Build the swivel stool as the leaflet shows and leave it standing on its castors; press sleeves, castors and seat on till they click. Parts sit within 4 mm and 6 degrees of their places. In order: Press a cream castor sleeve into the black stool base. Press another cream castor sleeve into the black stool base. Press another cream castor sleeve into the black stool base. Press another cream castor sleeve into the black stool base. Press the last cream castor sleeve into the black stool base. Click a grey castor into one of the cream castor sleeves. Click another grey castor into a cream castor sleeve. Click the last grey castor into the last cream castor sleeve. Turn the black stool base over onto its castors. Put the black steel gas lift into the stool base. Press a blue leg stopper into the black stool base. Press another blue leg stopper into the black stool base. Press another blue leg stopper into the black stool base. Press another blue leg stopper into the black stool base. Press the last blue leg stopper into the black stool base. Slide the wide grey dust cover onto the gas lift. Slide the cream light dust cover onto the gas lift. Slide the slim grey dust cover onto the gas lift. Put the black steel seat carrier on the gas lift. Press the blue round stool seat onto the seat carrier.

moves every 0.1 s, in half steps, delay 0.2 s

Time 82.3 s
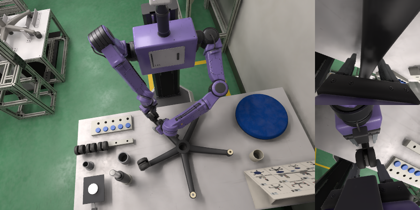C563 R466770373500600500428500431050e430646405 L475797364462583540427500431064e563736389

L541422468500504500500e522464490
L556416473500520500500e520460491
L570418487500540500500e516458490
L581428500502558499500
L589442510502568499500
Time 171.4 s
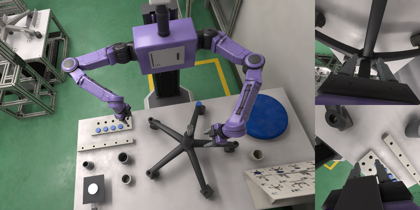C563 R428775365505600497458499409046e363709421 L541755324451587502497500400058e601701400

R443552489502496506500
R468530495
R484514497501498502500
hold
hold
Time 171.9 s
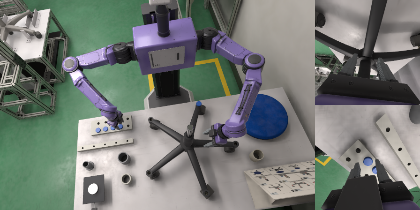C563 R414789362501600500461500408046e362712425 L541755324452587502497500400058e601701400

hold
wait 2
R501512502
R499526503
R500536504
R499536503
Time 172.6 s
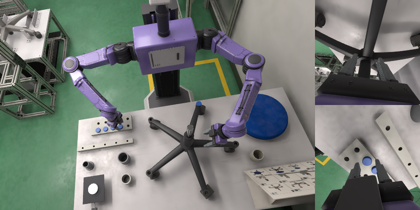C563 R413790362500600500462500408046e362712425 L541755324451587502497500400058e600701400

R501524502
hold
R500504500498500501500
hold
hold
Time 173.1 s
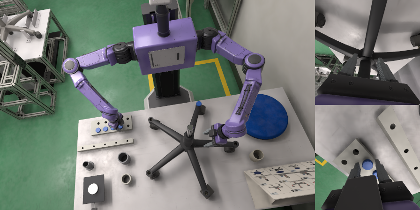C563 R413795363500600500462500408046e362712423 L541755324451587502497500400058e600701400

hold
R500500500500500500460
R500500500500500500460
R500500500500500500460
R501498502500500500490
R501498502500500500490
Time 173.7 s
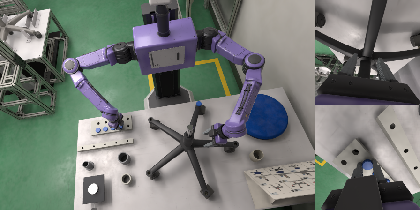C563 R413796363500600499462499408031e362712423 L541755324451587502497500400058e600701400

R500498500500500500490
R500500500
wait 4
R502478499
R504456500
R519426499500502500500
R535408502500506500500
